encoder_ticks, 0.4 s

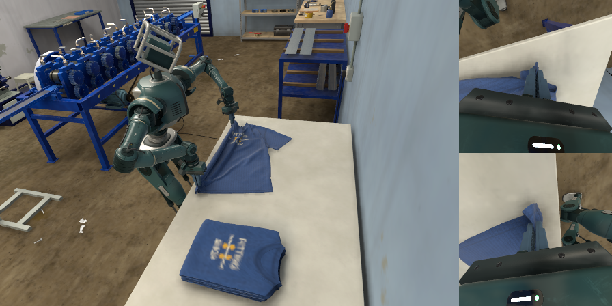R joints 83 79 -110 137 -116 71 -27, 297 -288 853, 9 0 -100, -100 0 -9, 5. L joints 84 89 -111 132 -114 66 -160, 302 346 848, 10 0 -99, 47 88 5, 3. Torso joints 395. Base. Camera 812 -1296 1817, -26 77 -58, 96 27 -7
2992,2948,797,3611,724,2853,1746,5,3007,3059,783,3554,756,2804,231,3,395,0,0,2048

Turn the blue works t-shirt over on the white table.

2962,2941,781,3603,711,2840,1751,0,2981,3050,766,3546,745,2790,213,0,395,0,0,2048
